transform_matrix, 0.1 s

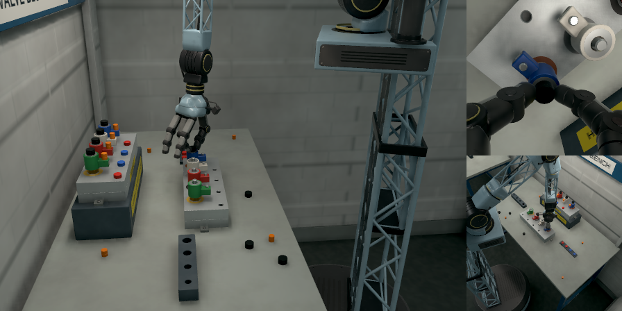R 559 137 137, 4 8 -100, 43 90 9, 18, tips 0 -21 175, 30 101 174, 0 20 178, -30 95 176. Base. Camera 123 1445 684, 20 -90 -39, -97 -23 1
matrix: -0.902 0.430 0.042 0.559 0.432 0.898 0.079 0.137 -0.004 0.089 -0.996 0.137; gripper: 0.018; thumb: 0.000 -0.021 0.175; index: 0.030 0.101 0.174; middle: 0.000 0.020 0.178; ring: -0.030 0.095 0.176
base: 0.000 0.000 0.000

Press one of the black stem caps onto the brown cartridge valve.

matrix: -0.902 0.430 0.041 0.558 0.432 0.898 0.080 0.137 -0.003 0.089 -0.996 0.136; gripper: 0.019; thumb: 0.000 -0.022 0.175; index: 0.030 0.102 0.173; middle: 0.000 0.021 0.178
